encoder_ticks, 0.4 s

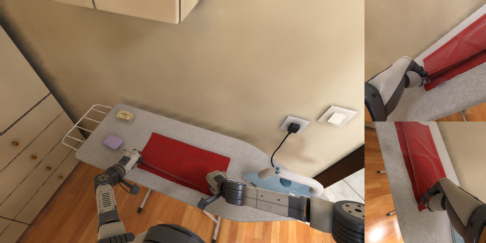R joints 51 -5 -110 68 25 -50 61, 346 136 898, -5 -15 -99, 74 66 -14, 0, tips 9 44 123, 19 49 125, 7 45 63, -10 43 56, -22 42 51. L joints -9 25 37 55 99 -44 -94, 352 477 904, 38 0 -92, -92 0 -38, 0, tips 14 -43 126, 21 -53 127, 4 -50 126, -12 -47 122, -27 -49 109. Torso joints 805. Camera 73 179 1664, 58 21 -79, 35 -94 1
2624,1994,799,2816,2336,1484,2745,0,9,44,123,19,49,125,7,45,63,-10,43,56,-22,42,51,1946,2338,2470,2669,3171,1546,978,0,14,-43,126,21,-53,127,4,-50,126,-12,-47,122,-27,-49,109,805

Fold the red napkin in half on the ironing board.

2604,2005,826,2826,2315,1473,2727,0,15,38,123,17,54,125,7,44,68,-10,41,60,-21,40,54,1940,2338,2470,2678,3170,1547,985,2,15,-37,124,21,-62,126,4,-64,126,-13,-63,122,-30,-67,110,804
